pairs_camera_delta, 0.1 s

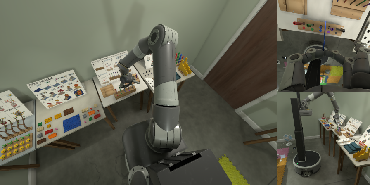R -107 -62 1030, 1 50 87, 84 -48 26, 0, tips 0 -11 157, 30 102 173, 0 8 160, -30 110 169. Base. Head -20 58. Camera 1829, 0 -53 -85

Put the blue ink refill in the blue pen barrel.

position x=-5 y=-9 z=+2 rotation rx=+3.0 ry=-4.8 rz=-1.1 thumb thumb_x=+0 thumb_y=+3 thumb_z=-2 index index_x=+0 index_y=+1 index_z=-1 middle middle_x=+0 middle_y=-4 middle_z=-2 ring ring_x=+0 ring_y=+2 ring_z=-1 | base forward=+0 left=+0 turn_left=+0.0
